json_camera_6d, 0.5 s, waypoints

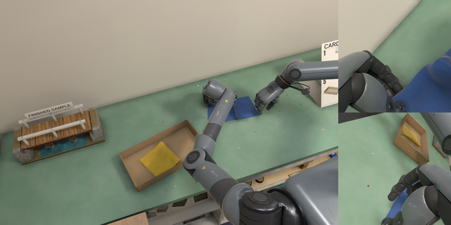R 421 -15 1199, 4 58 81, -93 32 -18, 17, tips 17 23 124, 26 70 125, 6 44 75, -13 40 67. L 210 -51 1330, 6 65 76, 5 76 -65, 13, tips 16 -30 124, 25 -60 125, 6 -59 125, -13 -55 121. Camera 1027, -7 -63 -77
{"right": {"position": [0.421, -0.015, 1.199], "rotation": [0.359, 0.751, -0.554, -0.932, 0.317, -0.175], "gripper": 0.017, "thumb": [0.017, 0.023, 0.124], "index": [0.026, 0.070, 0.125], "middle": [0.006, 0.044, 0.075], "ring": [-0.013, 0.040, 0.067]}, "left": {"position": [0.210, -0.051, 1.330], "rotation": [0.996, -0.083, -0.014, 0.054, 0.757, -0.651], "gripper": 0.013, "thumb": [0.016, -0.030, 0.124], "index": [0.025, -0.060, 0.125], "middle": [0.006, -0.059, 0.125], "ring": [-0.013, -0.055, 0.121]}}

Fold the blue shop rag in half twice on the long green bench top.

{"right": {"position": [0.420, -0.015, 1.200], "rotation": [0.359, 0.750, -0.555, -0.932, 0.317, -0.175], "gripper": 0.017, "thumb": [0.017, 0.024, 0.124], "index": [0.026, 0.070, 0.125], "middle": [0.006, 0.044, 0.075], "ring": [-0.013, 0.041, 0.066]}, "left": {"position": [0.209, -0.050, 1.335], "rotation": [0.996, -0.084, -0.014, 0.055, 0.758, -0.650], "gripper": 0.000, "thumb": [0.017, -0.034, 0.124], "index": [0.023, -0.050, 0.125], "middle": [0.006, -0.047, 0.125], "ring": [-0.013, -0.048, 0.121]}}
